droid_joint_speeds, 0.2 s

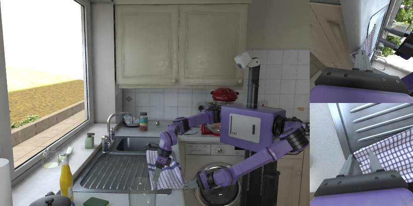R joints 81 15 102 53 -85 -108 -59, 686 -155 67, 22 -19 -96, -75 -66 -4, 45. L joints 97 26 50 90 -114 16 -70, 578 -42 26, 36 -84 -41, 16 -37 91, 2. Torso joints 778. Camera 1502 753 634, -66 -74 -15, -75 66 0

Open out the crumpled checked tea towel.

[0.05, -0.13, 0.03, -0.38, 0.22, 0.06, 0.41, 0.53, 0.00, 0.00, 0.00, 0.00, 0.00, 0.00, 0.00, 1.00, 0.000]
